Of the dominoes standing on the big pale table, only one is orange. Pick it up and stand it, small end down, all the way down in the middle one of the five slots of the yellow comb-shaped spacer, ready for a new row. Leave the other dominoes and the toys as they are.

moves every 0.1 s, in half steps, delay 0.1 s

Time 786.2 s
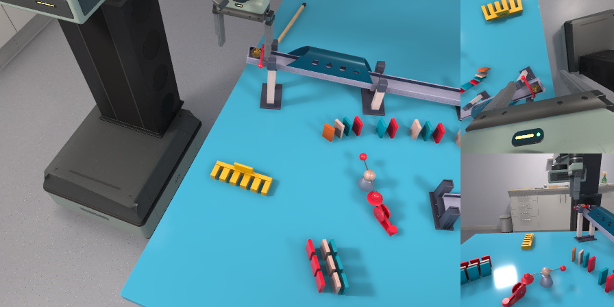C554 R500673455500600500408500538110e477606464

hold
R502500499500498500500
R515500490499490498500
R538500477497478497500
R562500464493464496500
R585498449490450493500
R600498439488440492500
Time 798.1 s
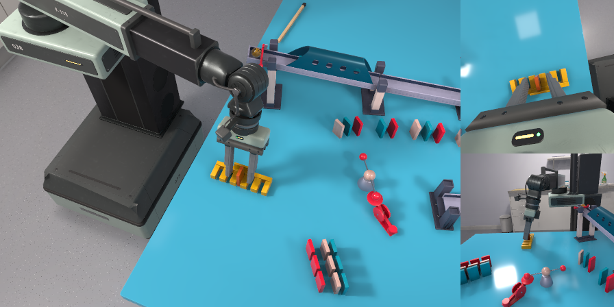C554 R495717389490597476408500539045e481653420

hold
R500498500
R500488500e498488499
R500474500e498474499
R500458500e499462502
R500446500e501456504
R500438500e502454507
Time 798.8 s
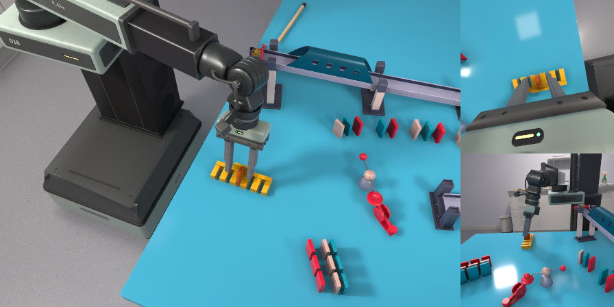C554 R495711389490597476408500539045e481648420

R500442500e501454504
R500444500e498454501
R498444499e498454499
R498444499e498456499
R500450500e499454498
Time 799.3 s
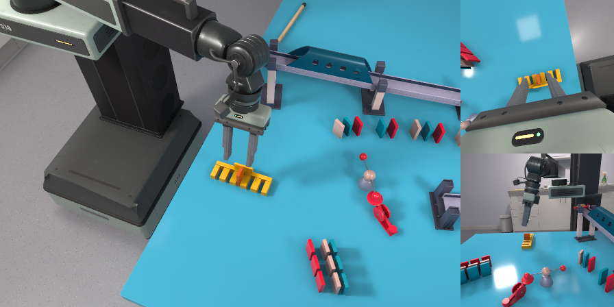C554 R495699389489596475408500539045e482635421

R500462500e498460493
R500480500e497478495
hold
hold
hold
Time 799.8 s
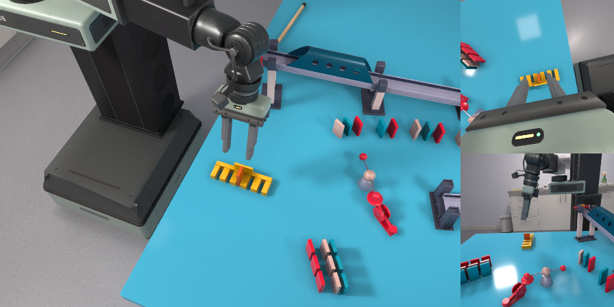C554 R495692389490597476408500539045e481627420

hold
hold
hold
hold
hold
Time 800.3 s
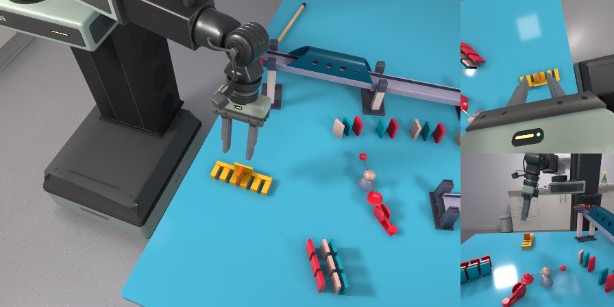C554 R495692389490597476408500539045e481628420

hold
hold
hold
hold
hold
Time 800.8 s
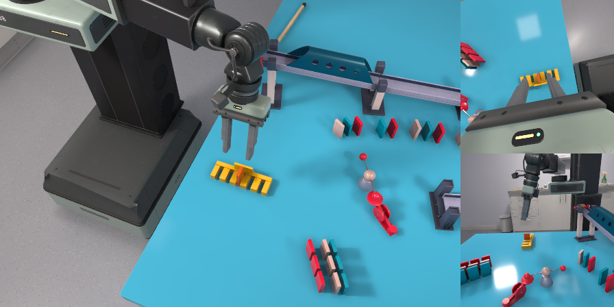C554 R495692389490597476408500539045e481628420

done
